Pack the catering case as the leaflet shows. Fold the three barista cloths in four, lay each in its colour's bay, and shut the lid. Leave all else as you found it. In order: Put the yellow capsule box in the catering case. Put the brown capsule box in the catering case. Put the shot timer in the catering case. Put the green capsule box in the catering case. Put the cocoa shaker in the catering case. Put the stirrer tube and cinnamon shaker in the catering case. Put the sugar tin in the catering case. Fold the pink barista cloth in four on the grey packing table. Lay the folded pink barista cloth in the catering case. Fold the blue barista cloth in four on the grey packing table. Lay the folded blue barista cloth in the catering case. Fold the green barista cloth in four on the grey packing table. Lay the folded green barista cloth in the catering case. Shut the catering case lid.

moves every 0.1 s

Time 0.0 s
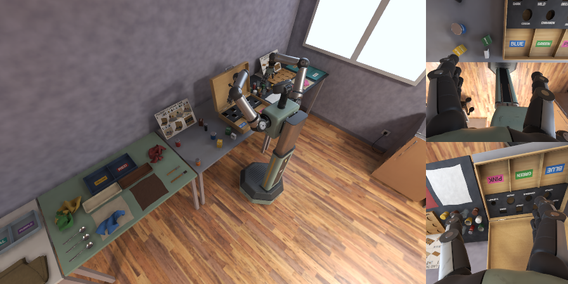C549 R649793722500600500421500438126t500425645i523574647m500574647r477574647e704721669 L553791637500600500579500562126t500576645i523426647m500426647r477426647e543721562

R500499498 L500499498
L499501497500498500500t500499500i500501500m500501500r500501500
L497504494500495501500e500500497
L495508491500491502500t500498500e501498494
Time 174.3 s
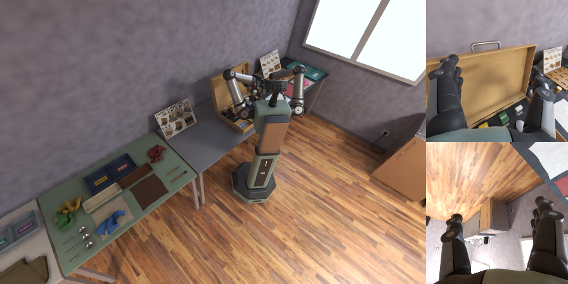C549 R696826700557582493511500599126t500424645i523574647m500574647r477574647e692728653 L569776721477517596597500523126t500576645i523426647m500426647r477426647e534719624

R500494499e498497501 L500494498e500495499
R500488498e499490502 L501488498e500489501
R500483498e499484502 L501482499e500484502
R501479499e499481501 L501478499e499481501
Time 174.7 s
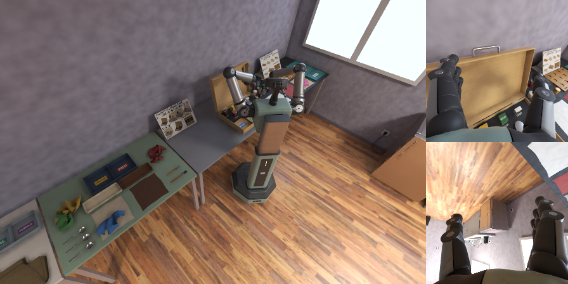C549 R696820700557582493511500599126t500424645i523574647m500574647r477574647e692723652 L569770721477517596597500523126t500576645i523426647m500426647r477426647e534714623

R501474499e498480500 L500475499e497481499
R500475499e498480500 L500475498e497481499
R500478499e498481501 L500478498e498481501
R500479499e498481502 L501479499e499481502
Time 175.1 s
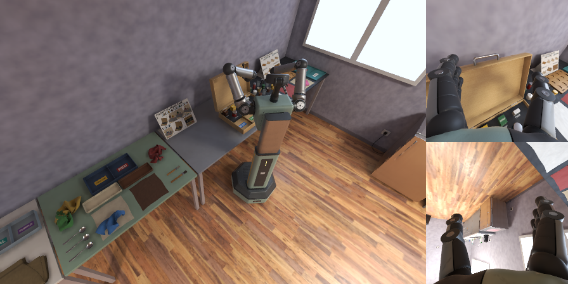C549 R696810700557582493511500599126t500424645i523574647m500574647r477574647e692714652 L569759720477517596597500523126t500576645i523426647m500426647r477426647e533705622

R500480499e499482502 L501481499e500481503
R501480499e499482502 L501481498e500482502
R501481498e499482502 L500480498e499482502
R500479498e499481502 L500479498e499481501
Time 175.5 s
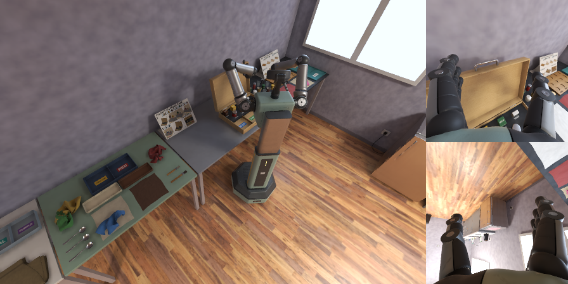C549 R696801700557582493511500599126t500424645i523574647m500574647r477574647e692705652 L569751720477517596597500523126t500576645i523426647m500426647r477426647e533697622

R500480498e498482502 L500480498e500481502
R500480499e498482502 L501480499e500481502
R500480499e498482502 L501479499e499482502
R501480499e499482502 L500480499e499482502
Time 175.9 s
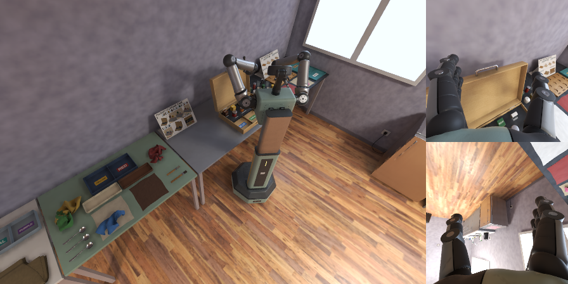C549 R696792700557582493511500599126t500424645i523574647m500574647r477574647e692697652 L569742721477517596597500523126t500576645i523426647m500426647r477426647e533688622

R501481499e499482502 L500481498e500482502
R500480498e498482502 L501480498e500481502
R500479498e498481502 L501479498e499481502
R500479499e499481502 L501479498e499481502
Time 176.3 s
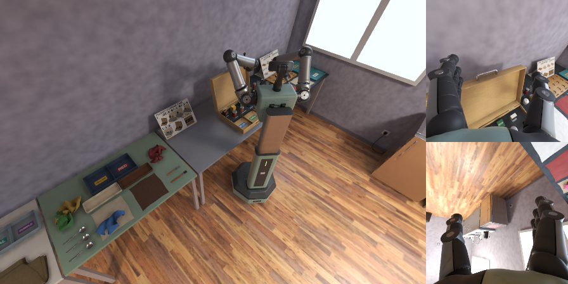C549 R696784700557582493511500599126t500424645i523574647m500574647r477574647e692688652 L569733720477517596597500523126t500576645i523426647m500426647r477426647e533679622

R500481499e499483503 L500481499e500481503
R501485499e499484504 L500485499e502482505
R501491499e498489504 L501490499e502487505
Re498496503 Le501495503
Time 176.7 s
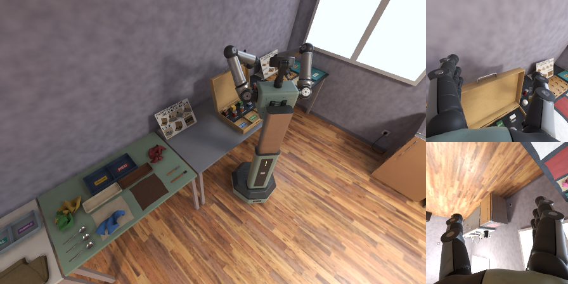C549 R696779700557582493511500599126t500424645i523574647m500574647r477574647e692681653 L569728721477517596597500523126t500576645i523426647m500426647r477426647e534672623

R500499498
hold
hold
hold
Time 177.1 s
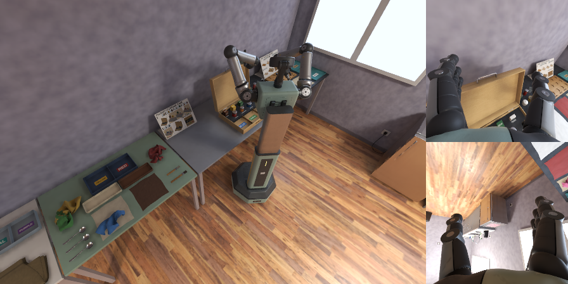C549 R696778700557582493511500599126t500424645i523574647m500574647r477574647e692681652 L569728721477517596597500523126t500576645i523426647m500426647r477426647e534671623

B500499499
B500496494
B501489484
B501481473
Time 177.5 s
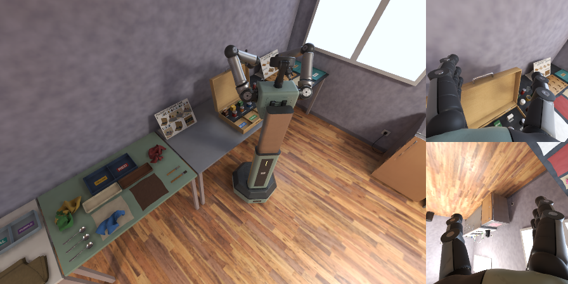C549 R701778698557582492515500599126t500424645i523574647m500574647r477574647e696681651 L575728723481517597598499520126t500576645i523426647m500426647r477426647e537671625

B501473464
B500467454
B500461445
B500455438
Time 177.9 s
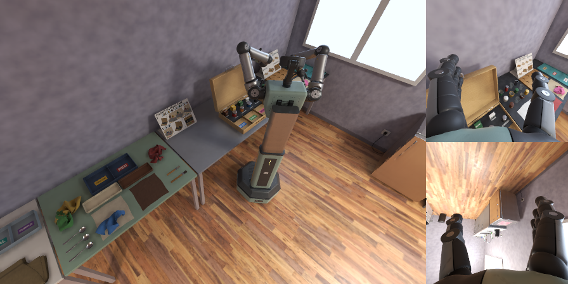C549 R737779686555582483529500596126t500424645i523574647m500574647r477574647e721681642 L616728730495517598600500505126t500576645i523426647m500426647r477426647e560671638

L499498496 B500451432
B500448428
B499446425
B499444421
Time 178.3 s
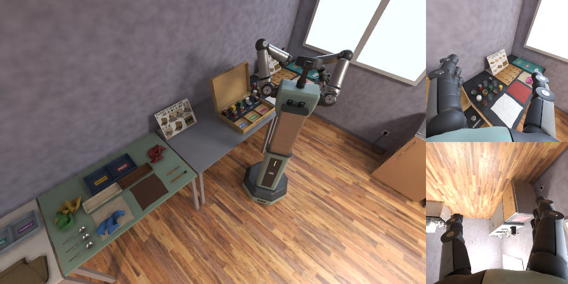C549 R783778659550582471550500587126t500424645i523574647m500574647r477574647e757680620 L674728728517517597599500483126t500576645i523426647m500426647r477426647e598671651

B499444421
B499443421
B499445424
B499449428
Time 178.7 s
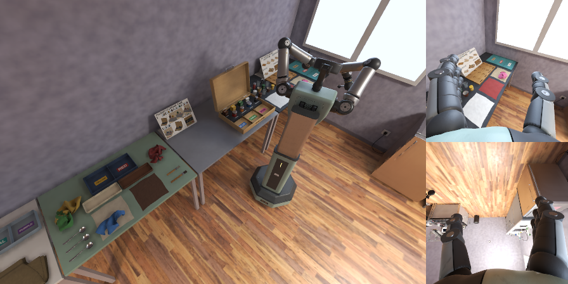C549 R824779620541582461569500573126t500424645i523574647m500574647r477574647e789680588 L735728712539517590592500460126t500576645i523426647m500426647r477426647e643671655

B500452433
B500457439
B500463447
B500468455
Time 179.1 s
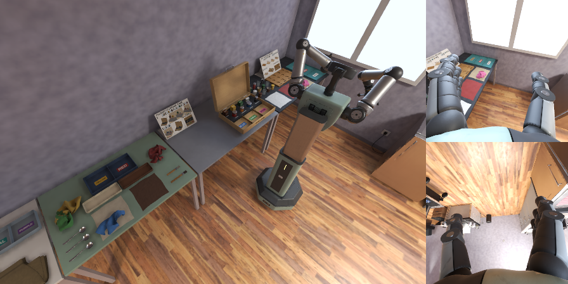C549 R848779584534582454580500560126t500424645i523574647m500574647r477574647e809680558 L777728691554517582583500445126t500576645i523426647m500426647r477426647e677671651

B501475465
B501483475
B501491486
hold
